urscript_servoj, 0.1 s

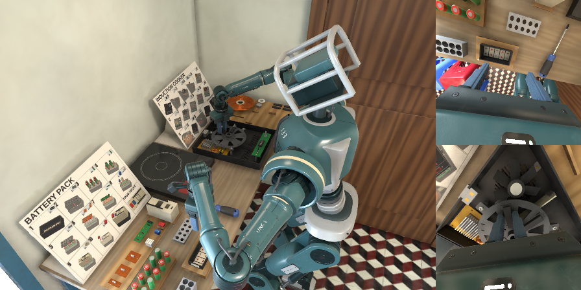R joints 88 50 -102 88 -91 77 67, 506 -291 857, 0 0 -100, -49 -87 0, 19. L joints 61 81 -52 134 -87 99 52, 312 312 970, 0 -1 -100, 1 -100 1, 80. Torso joints 372. Base. Camera -57 912 1856, 34 -69 -64, -91 -41 -4
servoj([1.5316, 0.8753, -1.7729, 1.5293, -1.5827, 1.3402, 1.1732]) # right
rq_move(212) # right
servoj([1.0681, 1.4121, -0.9142, 2.3318, -1.5123, 1.7337, 0.9070]) # left
rq_move(70) # left
set_torso([0.372])
set_base([0.000, 0.000, 0.0000])

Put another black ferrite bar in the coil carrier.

servoj([1.5584, 0.8965, -1.7606, 1.5513, -1.5708, 1.3734, 1.1710]) # right
rq_move(205) # right
